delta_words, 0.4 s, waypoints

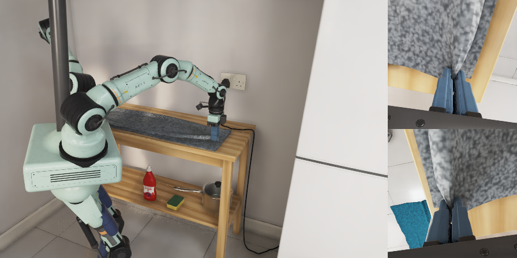R 113 556 1251, 1 100 4, 39 -5 92, 8. L -621 556 1589, 2 100 4, -38 5 -92, 8. Camera 1372, 1 38 92, 100 -3 0

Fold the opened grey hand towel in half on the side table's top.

R left 1 down 21 near 2 tipnear 1 close 2 L right 2 down 21 near 2 tipnear 1 close 3
